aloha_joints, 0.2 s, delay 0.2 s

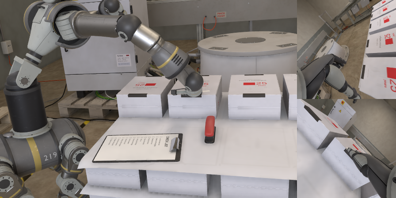R joints -35 105 16 66 15 57 51, 585 -529 682, 15 19 -97, 59 77 24, 24, tips 46 87 62, 23 120 82, 4 129 86, -15 122 82, -33 102 73. L joints 123 7 -75 118 52 -115 97, 590 -94 927, 0 0 -100, -100 0 0, 81, tips 13 10 103, 18 -89 104, 3 -89 105, -11 -90 102, -24 -88 86. Torso joints 86. Camera -294 -1655 1222, 48 81 -33, 84 -54 -9
[2.147, 0.114, -1.303, 2.064, 0.912, -2.013, 1.688, 1.00, 0.013, 0.010, 0.103, 0.018, -0.089, 0.104, 0.003, -0.089, 0.105, -0.011, -0.090, 0.102, -0.024, -0.088, 0.086, -0.607, 1.831, 0.283, 1.145, 0.260, 0.999, 0.888, 0.30, 0.046, 0.087, 0.062, 0.023, 0.120, 0.082, 0.004, 0.129, 0.086, -0.015, 0.122, 0.082, -0.033, 0.102, 0.073, 0.086]

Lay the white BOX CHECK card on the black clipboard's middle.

[2.148, 0.114, -1.303, 2.063, 0.912, -2.013, 1.688, 1.00, 0.013, 0.010, 0.103, 0.018, -0.089, 0.104, 0.003, -0.089, 0.105, -0.011, -0.090, 0.102, -0.024, -0.088, 0.086, -0.609, 1.829, 0.278, 1.139, 0.254, 1.001, 0.887, 0.27, 0.046, 0.088, 0.062, 0.023, 0.121, 0.081, 0.005, 0.124, 0.091, -0.015, 0.121, 0.081, -0.033, 0.102, 0.072, 0.086]
